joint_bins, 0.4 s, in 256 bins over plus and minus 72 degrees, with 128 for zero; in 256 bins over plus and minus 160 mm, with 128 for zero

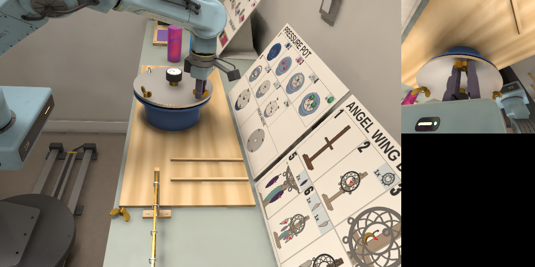R joints 31 52 54 80 -66 83 -151, 653 -23 136, 0 0 -100, -43 -90 0, 14. Torso joints 447. Base. Camera 565 -737 549, 11 79 -60, 99 -8 8

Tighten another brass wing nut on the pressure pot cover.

127 126 126 129 131 126 157 0 128 128 128 128
